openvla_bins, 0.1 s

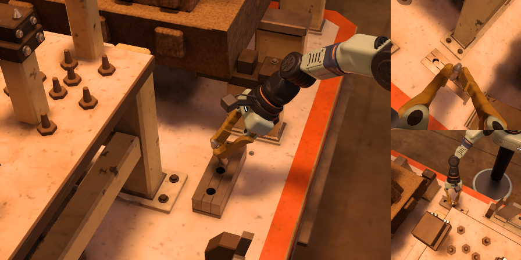R 50 31 1173, -60 61 52, -16 -72 67, 15. Camera 934, -3 -74 -68

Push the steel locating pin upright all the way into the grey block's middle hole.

128 129 130 124 130 135 0
